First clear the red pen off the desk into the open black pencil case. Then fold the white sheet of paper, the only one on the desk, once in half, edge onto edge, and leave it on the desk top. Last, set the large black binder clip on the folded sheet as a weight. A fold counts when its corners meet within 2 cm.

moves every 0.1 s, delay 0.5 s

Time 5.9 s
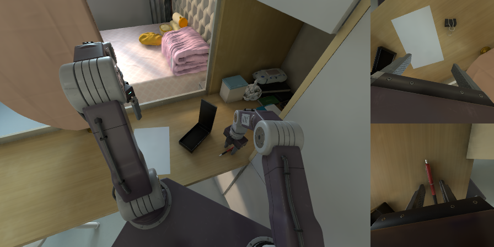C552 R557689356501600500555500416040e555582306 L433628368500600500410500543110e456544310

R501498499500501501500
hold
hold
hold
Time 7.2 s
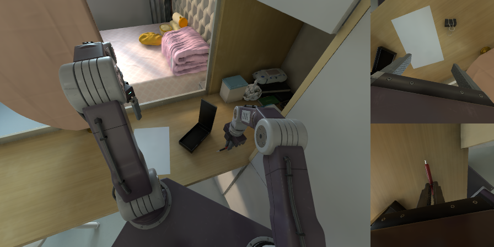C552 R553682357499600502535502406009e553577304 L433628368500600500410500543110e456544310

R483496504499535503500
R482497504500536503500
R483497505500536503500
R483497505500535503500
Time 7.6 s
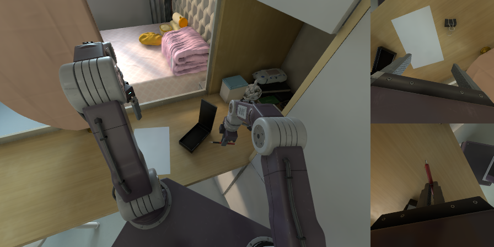C552 R546676359496600503487502401009e550575302 L433628368500600500410500543110e456544310

R482498506499535504500
R481498507499535504500
R481499507498535504500
R481499507498535505500
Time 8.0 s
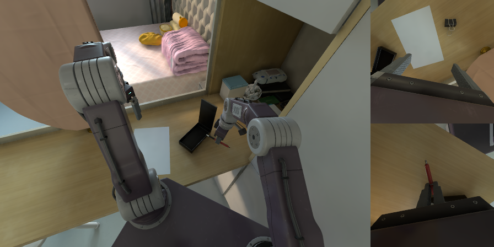C552 R539674361494600504440500420009e548575302 L433628368500600500410500543110e456544310

R480499507498535505500
R480499508498535505500
R480500509498536505500
R479500509498536505500
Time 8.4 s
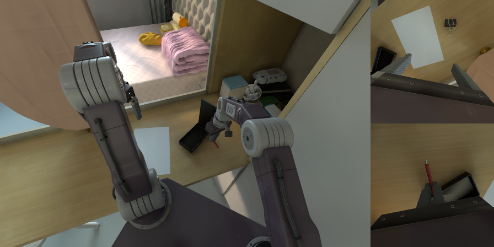C552 R532673364492599506409495459009e544577303 L433628368500600500410500543110e456544310

R480500509498534504500
R483499508499530504500
R486499506499524503500
R492499503500514502500
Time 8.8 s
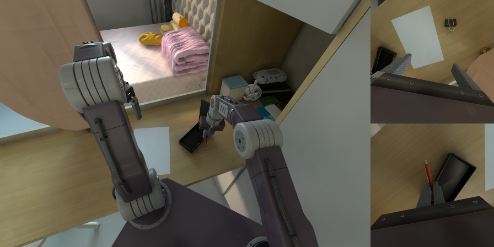C552 R523673367489599507401489509009e541581304 L433628368500600500410500543110e456544310

hold
hold
hold
R501499498500500500500
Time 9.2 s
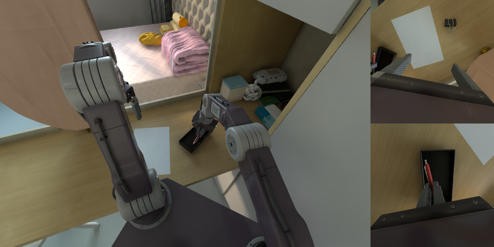C552 R515674371488599510417484554009e537586305 L434628368500600500410500543110e456544310

R500501499
R499508500500501500500
R499517502
R499521502
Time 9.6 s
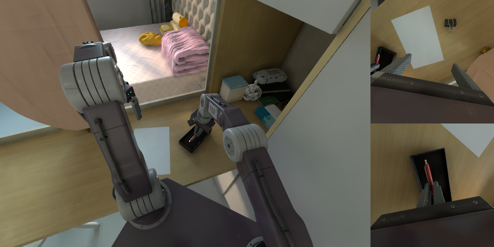C552 R513674373487599511425483564009e536587306 L434628368500600500410500543110e456544310

R498520502501500501500
R498518501
R499515501
R499509500
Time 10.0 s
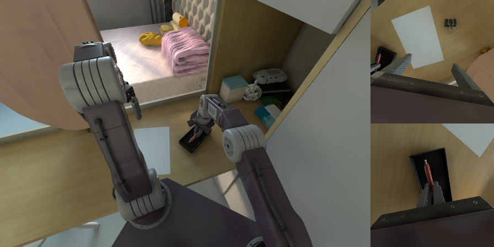C552 R513676373487599511425483565009e536589306 L434628368500600500410500543110e456544310

hold
R500500499
hold
R501499498
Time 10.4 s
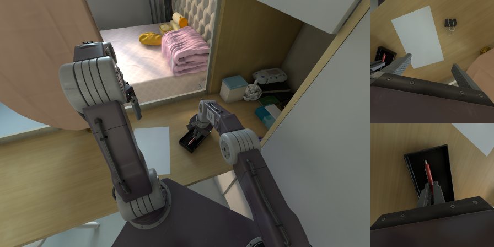C552 R512685374487598511426483565009e536596307 L434628368500600500410500543110e456544310

hold
hold
hold
R500499499500500500515
hold
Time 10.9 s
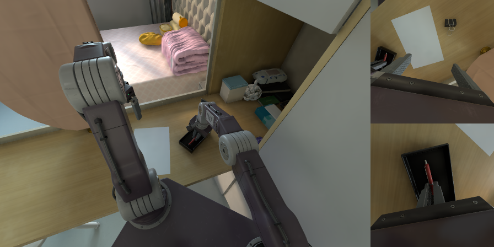C552 R512686374487598511426482564009e535598308 L434628368500600500410500543110e456544310

hold
hold
hold
hold
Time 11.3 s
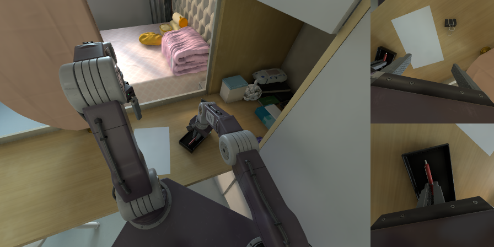C552 R512686374487598511426482564009e535598308 L434628368500600500410500543110e456544310

R502485498 L504508492497497500494
R503470495 L507518484494494500500
R502461488501498502500 L510529476491491500500
R499462480502496506500 L513536471488489500500
R492476468504493511500 L514538469487489501500
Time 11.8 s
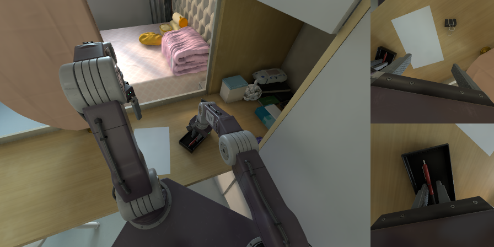C552 R512686374487598511426483565024e535598308 L434628368500600500410500543110e456544310

R487491458505490516500 L514537470488489501500
R485500452507489515500 L514536471488489501500
R485502452510490513500 L514535471488489502500
R486503453509491513500 L512534473488490503500
